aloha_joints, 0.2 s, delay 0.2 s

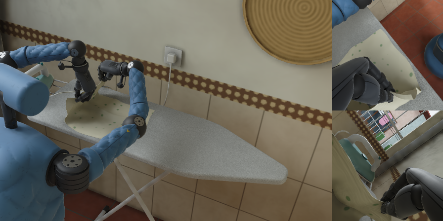R joints 102 13 -59 52 115 -62 -64, 724 17 989, 27 46 -84, -4 88 47, 0, tips 15 40 124, 24 52 125, 6 50 125, -13 47 121. L joints 125 10 -82 78 109 -96 -16, 523 12 992, -1 47 -88, -3 88 47, 0, tips 13 -43 124, 24 -49 124, 6 -54 126, -13 -48 121. Torso joints 175. Camera -645 -861 1930, 77 31 -56, 42 -91 7
[2.182, 0.170, -1.432, 1.363, 1.911, -1.675, -0.276, 0.00, 0.013, -0.043, 0.124, 0.024, -0.049, 0.124, 0.006, -0.054, 0.126, -0.013, -0.048, 0.121, 1.779, 0.230, -1.035, 0.902, 2.005, -1.075, -1.116, 0.00, 0.015, 0.040, 0.124, 0.024, 0.052, 0.125, 0.006, 0.050, 0.125, -0.013, 0.047, 0.121, 0.175]

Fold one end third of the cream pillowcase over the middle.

[2.129, -0.007, -1.480, 1.244, 1.845, -1.616, -0.251, 0.00, 0.021, -0.074, 0.109, 0.023, -0.033, 0.117, 0.006, -0.042, 0.119, -0.013, -0.047, 0.121, 1.673, 0.342, -0.976, 0.930, 2.052, -1.145, -1.201, 0.00, 0.021, 0.072, 0.109, 0.022, 0.031, 0.116, 0.006, 0.041, 0.120, -0.013, 0.047, 0.121, 0.176]
